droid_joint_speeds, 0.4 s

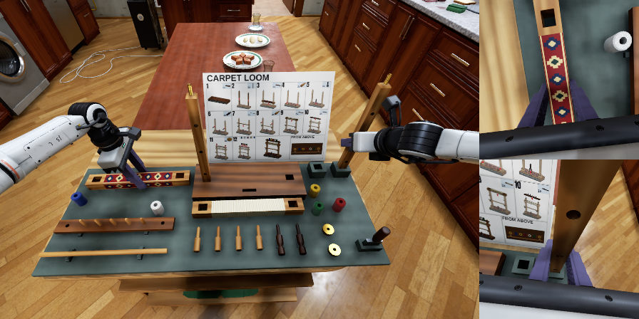R joints 89 58 -116 96 -143 35 -108, 632 -335 138, 71 1 -71, 2 -100 0, 24. L joints 60 36 -66 53 -103 77 -74, 574 310 32, 1 -17 -99, -100 -6 0, 39. Torso joints 406. Base. Head 0 49. Camera 148 0 612, 66 0 -75, 0 -100 0

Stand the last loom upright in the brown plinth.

[0.00, 0.00, 0.00, 0.00, 0.00, 0.01, 0.00, 0.90, 0.00, 0.00, 0.00, 0.00, 0.00, 0.00, 0.00, 0.78, 0.000, 0.000, 0.000, 0.000, 0.00, 0.00]
